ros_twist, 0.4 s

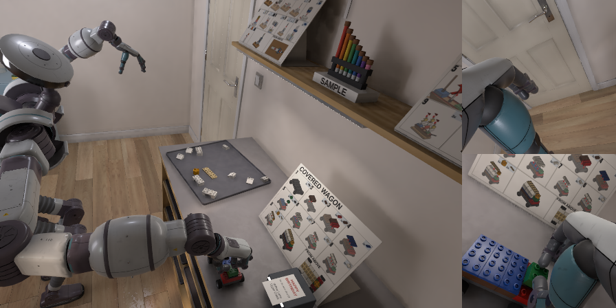R 618 -837 79, 5 -3 -100, 98 -18 6, 7, tips 24 39 133, 26 76 135, 9 56 79. L 600 481 329, 0 0 -100, -98 -18 0, 119, tips 21 14 152, 30 -130 154, 6 -130 154. Camera 269 -1279 866, 46 71 -53, 87 -47 11

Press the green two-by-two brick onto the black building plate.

right_twist: {linear: {x: 0.001, y: -0.002, z: -0.023}, angular: {x: 0.00, y: 0.00, z: 0.00}}
right_gripper: {position: 0.000}
right_thumb: {thumb_x: 0.002, thumb_y: 0.002, thumb_z: -0.001}
right_index: {index_x: 0.000, index_y: 0.000, index_z: 0.000}
right_middle: {middle_x: 0.000, middle_y: -0.001, middle_z: 0.005}
left_twist: {linear: {x: 0.000, y: 0.000, z: 0.000}, angular: {x: 0.00, y: 0.00, z: 0.00}}
left_gripper: {position: 0.119}
left_thumb: {thumb_x: 0.000, thumb_y: 0.000, thumb_z: 0.000}
left_index: {index_x: 0.000, index_y: 0.000, index_z: 0.000}
left_middle: {middle_x: 0.000, middle_y: 0.000, middle_z: 0.000}
